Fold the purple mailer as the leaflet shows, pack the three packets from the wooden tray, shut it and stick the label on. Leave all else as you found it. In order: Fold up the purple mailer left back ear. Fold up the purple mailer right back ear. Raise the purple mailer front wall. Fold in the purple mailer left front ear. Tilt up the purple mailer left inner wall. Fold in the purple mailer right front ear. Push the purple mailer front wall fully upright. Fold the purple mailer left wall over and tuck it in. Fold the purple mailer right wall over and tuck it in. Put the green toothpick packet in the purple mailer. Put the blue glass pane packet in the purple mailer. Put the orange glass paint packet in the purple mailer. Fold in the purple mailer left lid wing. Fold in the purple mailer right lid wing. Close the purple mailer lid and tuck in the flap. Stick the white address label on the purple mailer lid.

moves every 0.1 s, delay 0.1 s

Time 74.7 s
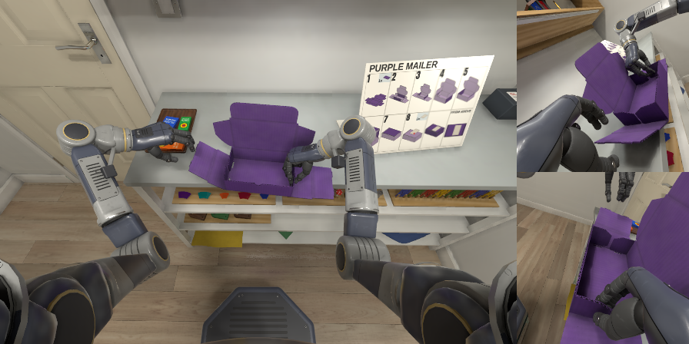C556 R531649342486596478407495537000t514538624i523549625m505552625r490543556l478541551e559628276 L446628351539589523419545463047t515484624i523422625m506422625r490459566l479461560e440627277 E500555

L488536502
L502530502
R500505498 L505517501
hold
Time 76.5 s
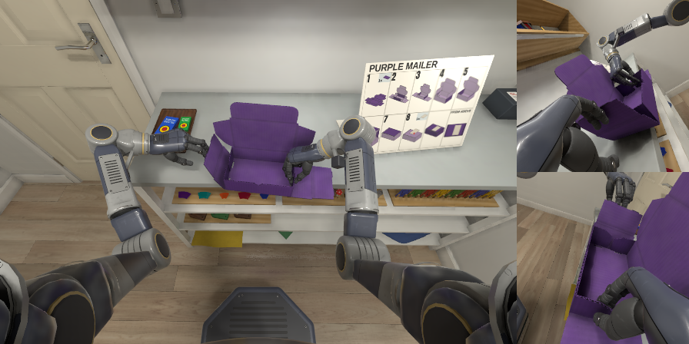C556 R531649342486596477407495536000t514538624i521549625m505552625r490543556l478541551e559628276 L458634352548586517415551485047t515484624i524422626m506422625r490459566l479461560e441626279 E500555

L529495500500511500500
L529498500500511499500
L529503499501511497500
L526510499501511496500
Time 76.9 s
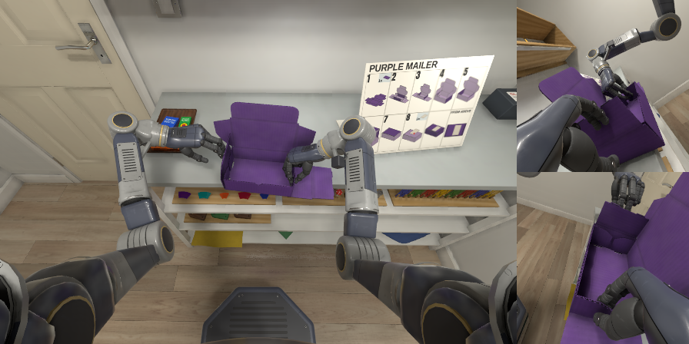C556 R531649342486596478407495536000t514538624i521549625m505552625r490543556l478541551e559628276 L471632352551586508414551499046t515484624i524424626m506423625r490459566l479461560e443624283 E500555

L522517500500510496500i500496500
L518523500500508496500i500495500
L513525500500506496500i500494500
L508520499500503497500i500495500
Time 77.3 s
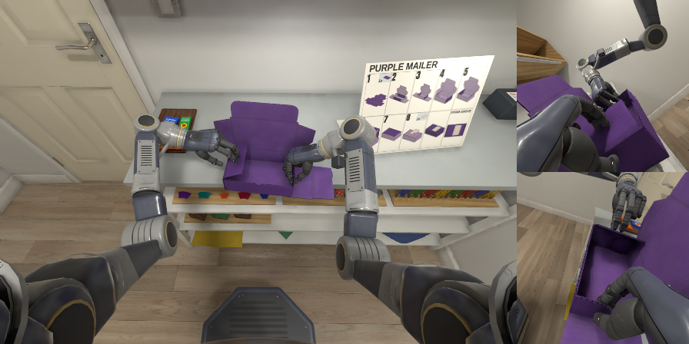C556 R531649342486596478407495537000t514538624i521549625m505552625r490543556l478541551e559628276 L481638352557582500418556512045t515484624i524425625m506422625r490459566l479461560e445622286 E500555

hold
L501503499i500501500
hold
Lt500496500m500502500l500500499
